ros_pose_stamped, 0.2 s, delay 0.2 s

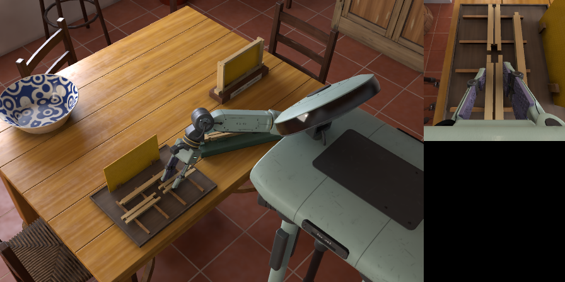R 608 98 51, 1 61 -79, 100 -2 0, 33. Camera -221 766 1406, 47 -49 -74, -72 -70 1
pose: {position: {x: 0.6079, y: 0.0975, z: 0.0512}, orientation: {x: -0.675, y: -0.662, z: -0.232, w: 0.227}}
gripper: {position: 0.0331}

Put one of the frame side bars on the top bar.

pose: {position: {x: 0.6023, y: 0.0431, z: 0.0852}, orientation: {x: -0.713, y: -0.660, z: -0.158, w: 0.174}}
gripper: {position: 0.0003}
